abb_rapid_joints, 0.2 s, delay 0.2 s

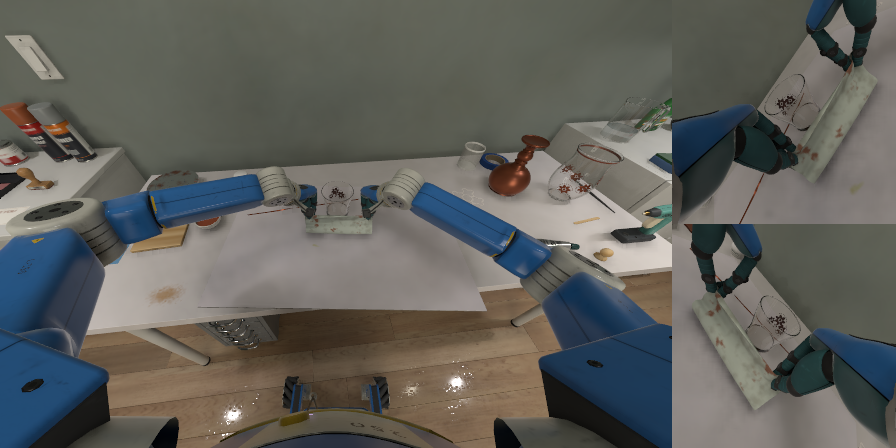R joints 46 43 -47 101 38 -66 40, 627 -97 87, 7 2 -100, 94 32 7, 0, tips 14 38 125, 21 50 126, 3 51 126. L joints 63 50 -70 100 45 -53 52, 632 83 86, 6 -2 -100, -93 36 -6, 0, tips 16 -38 125, 22 -52 126, 5 -51 125. Torso joints 552. Base. Head 0 48. Camera 134 0 591, 67 0 -74, 0 -100 0
T_ROB_R: MoveAbsJ [46.0,43.1,-46.8,101.2,37.8,-66.0,39.8], vmax, fine, tool0;
T_ROB_R: g_MoveTo 0.0;
T_ROB_R: Set_thumb [14.0,38.4,125.2];
T_ROB_R: Set_index [20.7,50.1,125.6];
T_ROB_R: Set_middle [3.5,50.7,125.5];
T_ROB_L: MoveAbsJ [63.0,50.4,-70.0,99.5,45.4,-53.4,52.2], vmax, fine, tool0;
T_ROB_L: g_MoveTo 0.0;
T_ROB_L: Set_thumb [16.1,-38.1,124.7];
T_ROB_L: Set_index [22.1,-51.9,126.0];
T_ROB_L: Set_middle [4.7,-50.8,124.8];
Set_torso [552.5];
Set_base [0.0,0.0,0.0];
Set_head [0.1,47.9];

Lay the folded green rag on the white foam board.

T_ROB_R: MoveAbsJ [29.7,44.4,-46.3,114.0,11.0,-56.7,52.0], vmax, fine, tool0;
T_ROB_R: Set_thumb [16.2,54.6,119.9];
T_ROB_R: Set_index [19.7,39.1,121.5];
T_ROB_R: Set_middle [4.1,46.5,123.4];
T_ROB_L: MoveAbsJ [47.6,53.8,-67.3,111.1,13.6,-46.5,67.7], vmax, fine, tool0;
T_ROB_L: Set_thumb [16.6,-53.8,119.2];
T_ROB_L: Set_index [20.3,-40.7,121.6];
T_ROB_L: Set_middle [4.5,-47.9,123.2];
Set_base [0.1,0.2,0.0];
